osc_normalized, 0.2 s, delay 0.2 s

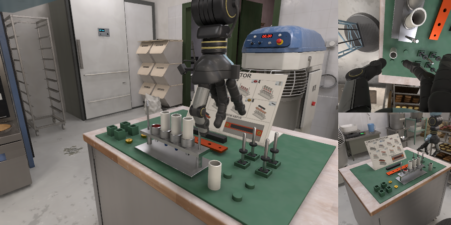R 472 -45 1091, 1 0 -100, 99 -11 1, 44, tips 0 -34 175, 30 122 159, 0 33 178, -30 121 160. Camera -15 -260 1277, 78 56 -28, 58 -82 -2

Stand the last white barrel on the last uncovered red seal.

[-0.007, -0.009, -0.137, 0.000, 0.000, 0.000, 0.42, 0.000, 0.000, 0.000, 0.000, 0.000, 0.000, 0.000, 0.000, 0.000, 0.000, 0.000, 0.000]
